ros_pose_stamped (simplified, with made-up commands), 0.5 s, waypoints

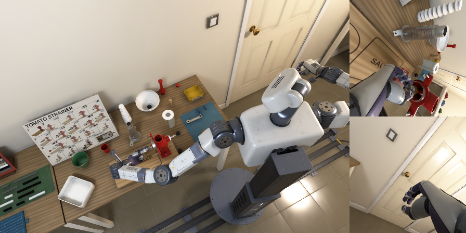R 476 -397 1124, 37 8 -93, 91 19 38, 8, tips 15 35 125, 23 59 125, 6 59 125, -10 40 66, -22 39 60. L 238 608 955, 33 -94 5, -49 -12 87, 12, tips 16 -33 124, 24 -59 125, 6 -61 125, -11 -43 56, -22 -42 51. Base. Camera -349 435 2270, 51 -2 -86, -17 -98 -7
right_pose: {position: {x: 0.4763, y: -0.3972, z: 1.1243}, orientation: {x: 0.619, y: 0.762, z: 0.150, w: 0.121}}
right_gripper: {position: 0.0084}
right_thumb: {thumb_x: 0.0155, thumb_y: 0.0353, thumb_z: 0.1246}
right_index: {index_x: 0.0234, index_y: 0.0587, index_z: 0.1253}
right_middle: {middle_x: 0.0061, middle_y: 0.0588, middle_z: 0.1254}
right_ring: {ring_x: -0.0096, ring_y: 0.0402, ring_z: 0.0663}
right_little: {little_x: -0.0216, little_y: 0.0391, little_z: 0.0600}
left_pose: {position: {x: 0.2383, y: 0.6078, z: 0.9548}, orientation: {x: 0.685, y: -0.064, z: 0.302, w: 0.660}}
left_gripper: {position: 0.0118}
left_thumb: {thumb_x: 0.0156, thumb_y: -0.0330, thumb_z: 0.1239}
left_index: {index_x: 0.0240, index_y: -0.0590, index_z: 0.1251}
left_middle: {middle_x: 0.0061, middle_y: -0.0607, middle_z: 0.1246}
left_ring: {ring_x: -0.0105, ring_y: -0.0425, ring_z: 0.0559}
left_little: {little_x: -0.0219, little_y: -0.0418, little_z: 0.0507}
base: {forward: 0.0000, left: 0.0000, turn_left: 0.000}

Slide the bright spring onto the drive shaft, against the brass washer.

right_pose: {position: {x: 0.4761, y: -0.3973, z: 1.1244}, orientation: {x: 0.619, y: 0.762, z: 0.150, w: 0.121}}
right_gripper: {position: 0.0087}
right_index: {index_x: 0.0240, index_y: 0.0590, index_z: 0.1253}
right_middle: {middle_x: 0.0061, middle_y: 0.0587, middle_z: 0.1254}
right_ring: {ring_x: -0.0097, ring_y: 0.0402, ring_z: 0.0664}
right_little: {little_x: -0.0214, little_y: 0.0392, little_z: 0.0601}
left_pose: {position: {x: 0.2415, y: 0.5947, z: 0.9548}, orientation: {x: 0.685, y: -0.064, z: 0.302, w: 0.660}}
left_gripper: {position: 0.0000}
left_thumb: {thumb_x: 0.0159, thumb_y: -0.0400, thumb_z: 0.1220}
left_index: {index_x: 0.0233, index_y: -0.0558, index_z: 0.1240}
left_middle: {middle_x: 0.0061, middle_y: -0.0566, middle_z: 0.1229}
left_ring: {ring_x: -0.0106, ring_y: -0.0425, ring_z: 0.0559}
left_little: {little_x: -0.0212, little_y: -0.0410, little_z: 0.0514}
base: {forward: 0.0000, left: 0.0002, turn_left: 0.000}
